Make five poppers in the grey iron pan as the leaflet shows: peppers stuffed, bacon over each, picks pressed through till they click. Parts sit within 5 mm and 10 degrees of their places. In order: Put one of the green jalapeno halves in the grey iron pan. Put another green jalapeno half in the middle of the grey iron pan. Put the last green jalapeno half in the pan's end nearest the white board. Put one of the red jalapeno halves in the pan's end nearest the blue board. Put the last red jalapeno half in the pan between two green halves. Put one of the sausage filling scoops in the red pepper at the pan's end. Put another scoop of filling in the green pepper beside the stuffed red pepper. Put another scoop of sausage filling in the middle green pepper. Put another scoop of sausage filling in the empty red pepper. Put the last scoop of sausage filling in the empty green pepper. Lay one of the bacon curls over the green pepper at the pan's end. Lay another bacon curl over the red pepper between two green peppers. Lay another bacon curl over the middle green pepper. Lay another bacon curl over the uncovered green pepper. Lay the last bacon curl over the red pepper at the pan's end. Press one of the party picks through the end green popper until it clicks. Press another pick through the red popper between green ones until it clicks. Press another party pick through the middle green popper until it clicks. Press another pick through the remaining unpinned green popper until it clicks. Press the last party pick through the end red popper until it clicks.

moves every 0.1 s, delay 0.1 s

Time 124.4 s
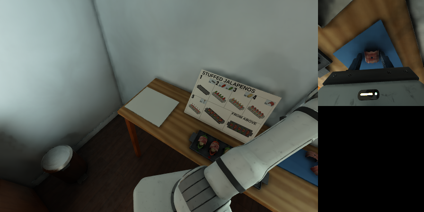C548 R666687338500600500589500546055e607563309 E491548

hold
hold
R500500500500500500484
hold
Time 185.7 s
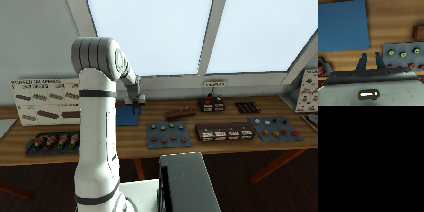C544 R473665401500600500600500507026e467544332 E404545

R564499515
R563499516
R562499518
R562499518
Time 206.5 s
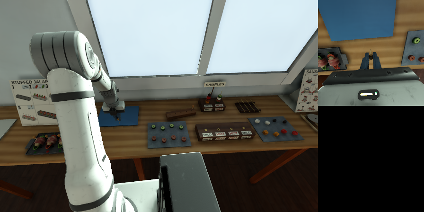C544 R433665383502600500600498507011e446537321 E404545

R435500481
R435500481
R435500481
R435500480
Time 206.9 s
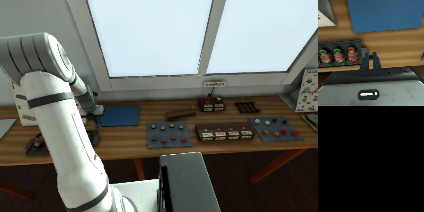C544 R402665374501600500600498507011e433538317 E404545

R437501479
R444501482
R453500486
R468503491
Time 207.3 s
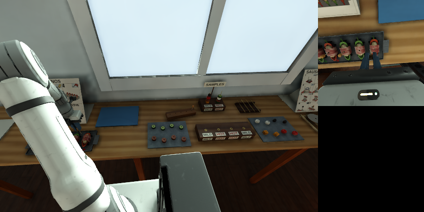C544 R381665367502600500600498507011e422541314 E404545

R482506494
R492507498
R497505499
hold
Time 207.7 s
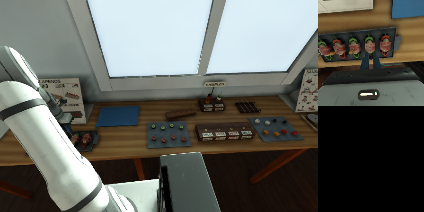C544 R374667364501600500600499507011e418543315 E404545

R500501500
hold
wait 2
R500501500
R500503500
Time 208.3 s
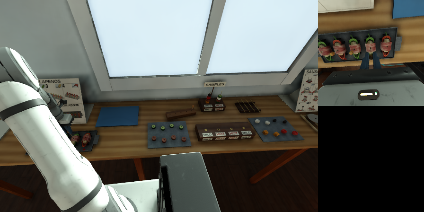C544 R374668364501600500600499507011e418544315 E404545

R500505500
R500506500
R500506500
R500506500
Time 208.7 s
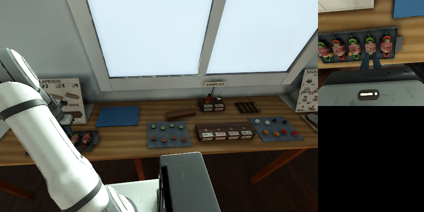C544 R374670364501600500600499507011e417545316 E404545

R500506500
R500506500
R500506500
R500506500
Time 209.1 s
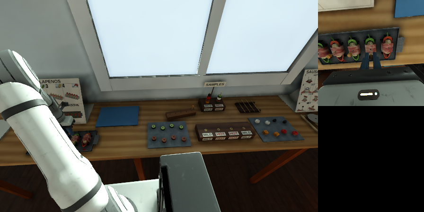C544 R374673364501600500600499507011e416546317 E404545

R500506500
R500506500
R500506500
R501506500
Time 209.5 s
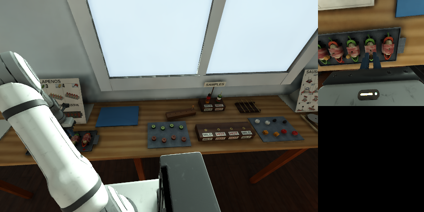C544 R374675364501600500600499507011e415547318 E404545

R501506500
R500505500
R500505500
R500506500
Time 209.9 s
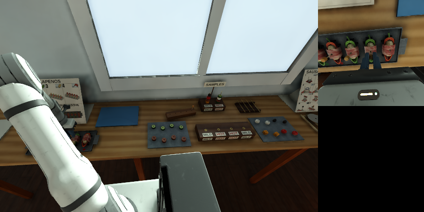C544 R374677365501600500600499507011e415548319 E404545

R500500500
hold
hold
hold
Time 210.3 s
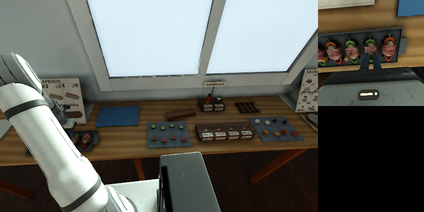C544 R374677365501600500600499507011e415548319 E404545

hold
hold
R501500500500500500515
hold
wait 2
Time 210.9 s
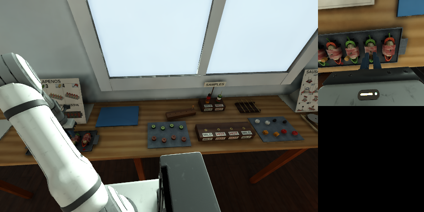C544 R374677364501600500600499507020e415548319 E404545

hold
hold
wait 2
R500493500
R501485501
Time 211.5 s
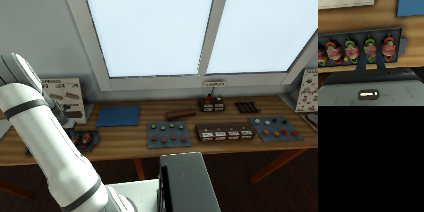C544 R374676364501600500600499507026e415548318 E404545

R509476503
R520473505
R539481510
R556492515
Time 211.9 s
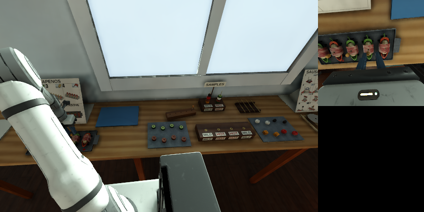C544 R380667366501600500600499507026e423542316 E404545

R564499519
R564499520
R562498520
R562498521
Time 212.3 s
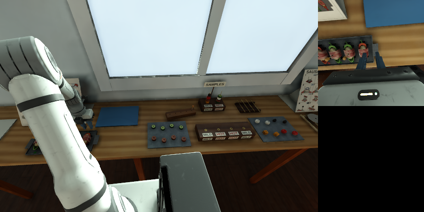C544 R406666374500600500600500507026e436538319 E404545

R562499522
R562500522
R562500522
R563499521
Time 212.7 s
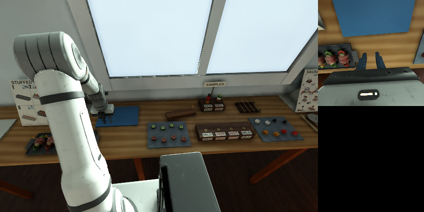C544 R434666384500600500600500507026e449538323 E404545

R564499520
R564499520
R563500520
R562501520
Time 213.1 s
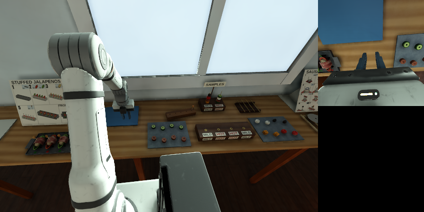C544 R458666391500600500600500507026e462540327 E404545

R562500520
R563500520
R563499520
R562499520
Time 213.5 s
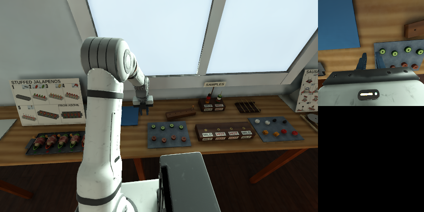C544 R484666399500600500600500507026e474545332 E404545

R562499521
R562499521
R561498520
R561498519
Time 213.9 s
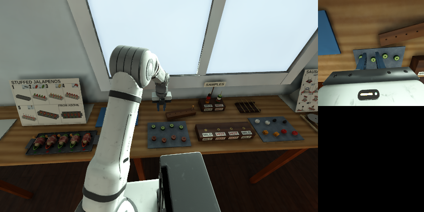C544 R510665408500600500600500507026e487553337 E404545

R561499520
R562500521
R562500521
R559500519
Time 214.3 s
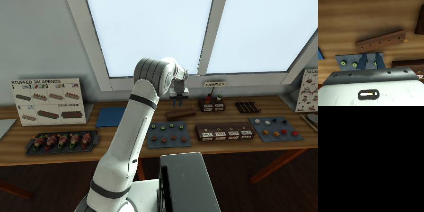C544 R536665416500600500600500507026e501567342 E404545

R551501515
R541503512
R526506507
R513510504
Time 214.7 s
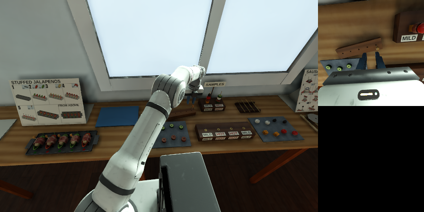C544 R555665422500600500600500507026e510582345 E404545

R505509501
R503506501
R501503500
hold
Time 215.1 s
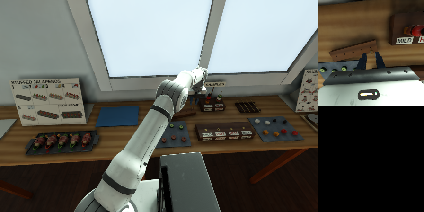C544 R558669423501600500600499507026e511585346 E404545

hold
hold
R500504500
R500509501
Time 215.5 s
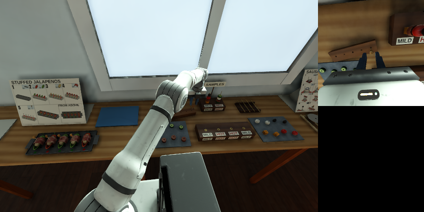C544 R558669423501600500600499507026e511585346 E404545

R500514501
R500516501
R500515500
R500511500
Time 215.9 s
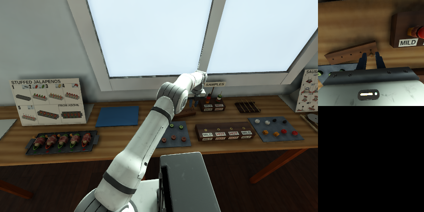C544 R558676423501600500600499507026e512588347 E404545

R500507500
R500504500
hold
hold
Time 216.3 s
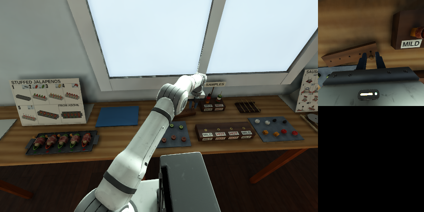C544 R558678423501600500600499507026e512589347 E404545

R500500500500500500474
hold
hold
hold
hold
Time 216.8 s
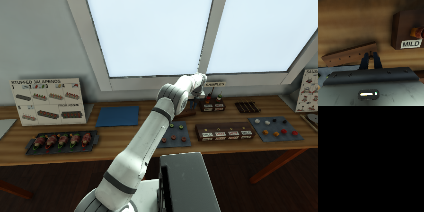C544 R558678423501600500600499507011e512590347 E404545

hold
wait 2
R500494500
R500487500
R500481500
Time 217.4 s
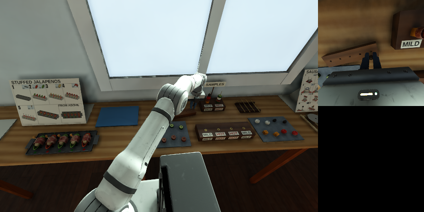C544 R558676423501600500600499507011e512588347 E404545

R500479500
R500481500
R500485500
R500489500
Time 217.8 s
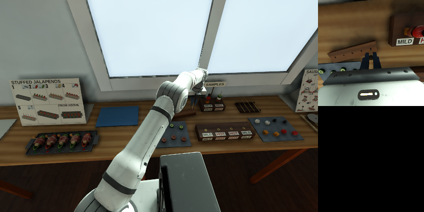C544 R558669423501600500600499507011e511585346 E404545

R500493500
R500496500
hold
hold
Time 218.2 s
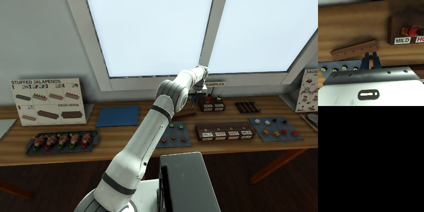C544 R558666423501600500600499507011e511584346 E404545

hold
R495497498
R489495496
R474495492
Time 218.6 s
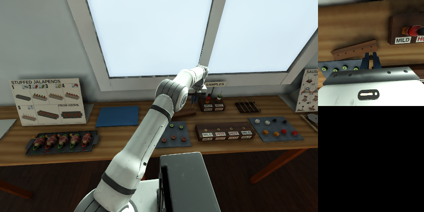C544 R556665422501600500600499507011e510581345 E404545

R459498487
R446500482
R440501479
R437500478
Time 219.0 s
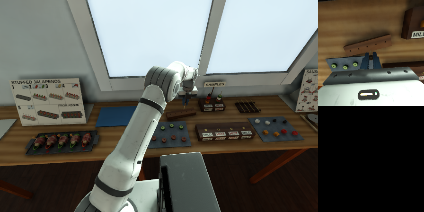C544 R533665414501600501600499507011e499564341 E404545

R437499478
R436499478
R436499478
R436499479
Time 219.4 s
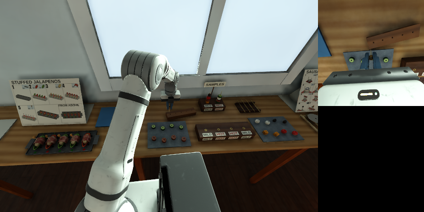C544 R506665405501600501600499507011e485551335 E404545

R436499479
R437499479
R438499479
R439499479
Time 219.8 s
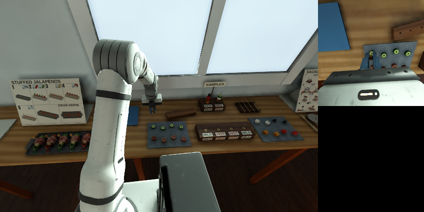C544 R483665398501600501600499507011e472543330 E404545

R438499479
R436499479
R435500479
R435501479
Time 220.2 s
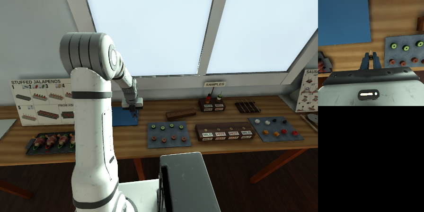C544 R457664389501600501600499507011e459538325 E404545

R435501479
R435501479
R436501478
R436500478
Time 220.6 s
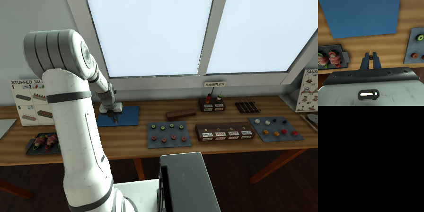C544 R427665378501600500600499507011e446536320 E404545

R436500478
R437500479
R439500480
R447500483
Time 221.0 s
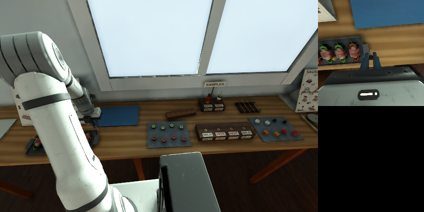C544 R401665369501600500600499507011e434537316 E404545

R457500487
R471504491
R483508495
R493508498
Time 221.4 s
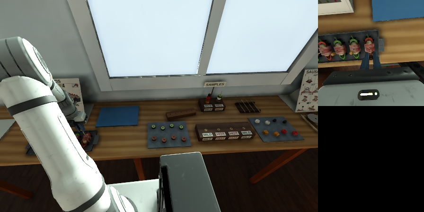C544 R391667366501600500600499507011e427539315 E404545

R498505501
R500502501
hold
hold
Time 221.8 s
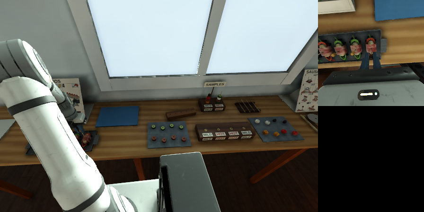C544 R390668366501600500600499507011e426540316 E404545

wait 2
R501501500
R501504500
R502506500
R501506500
R501506500
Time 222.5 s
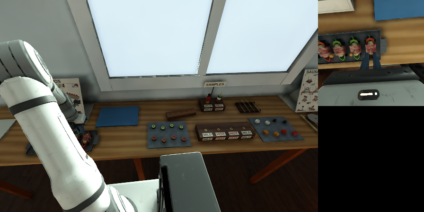C544 R391670366501600500600499507011e426541316 E404545

R501506500
R501506500
R501506500
R500506500
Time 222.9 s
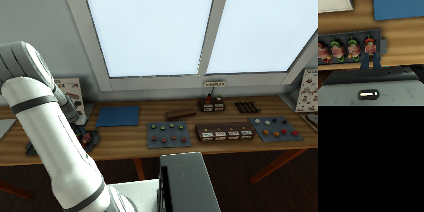C544 R391673366501600500600499507011e425542318 E404545

R500505500
R500505500
R500506500
R500507500
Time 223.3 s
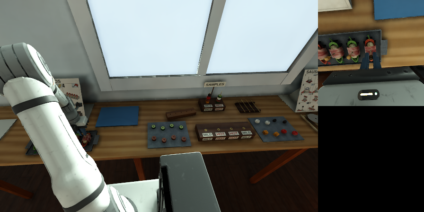C544 R391675366501600500600499507011e424543319 E404545

R500506500
R500506500
R500506500
R500506500
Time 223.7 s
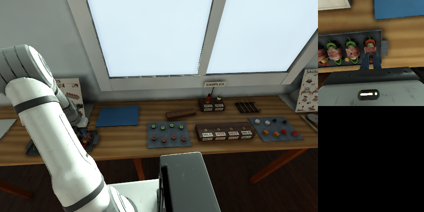C544 R391678366501600500600499507011e423544320 E404545

R500500500
hold
hold
hold
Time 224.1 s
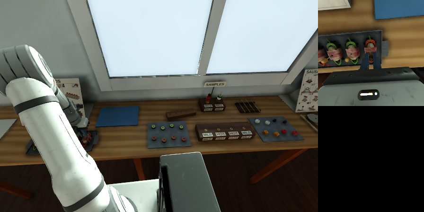C544 R391678366501600500600499507011e423544320 E404545

hold
hold
R501500500500500500515
hold
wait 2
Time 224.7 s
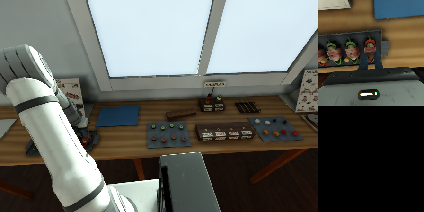C544 R391678366501600500600499507026e423544320 E404545

hold
hold
R500493500
R501486500
R500473499
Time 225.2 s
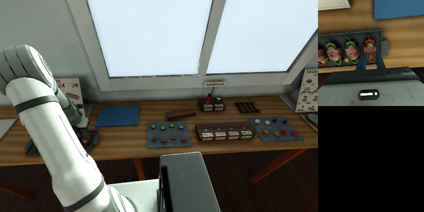C544 R391675366501600500600499507026e424543319 E404545

R496464499500500500534
R482458498
R470460497
R466469497
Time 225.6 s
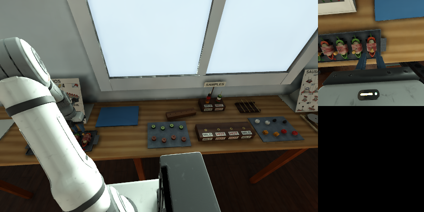C544 R386661365500600501600500507036e426537311 E404545

R470479497
R479487499
R486492500
R492496501
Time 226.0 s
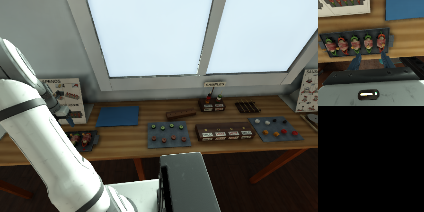C544 R376653365501600501600499507060e424537309 E404545

R495497500
hold
hold
R500500500
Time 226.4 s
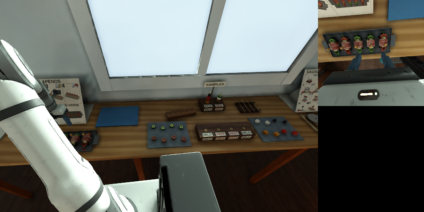C544 R374652365501600500600499507060e423537309 E404545

hold
hold
hold
hold
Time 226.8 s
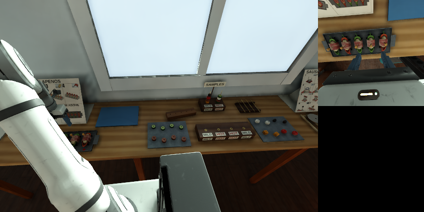C544 R374652365501600500600499507060e423537309 E404545

hold
hold
hold
hold
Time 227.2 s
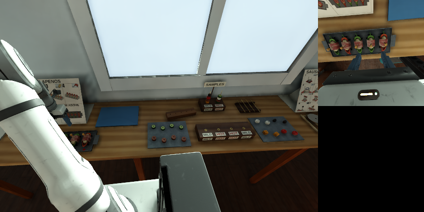C544 R374652365501600500600499507060e423537309 E404545

done
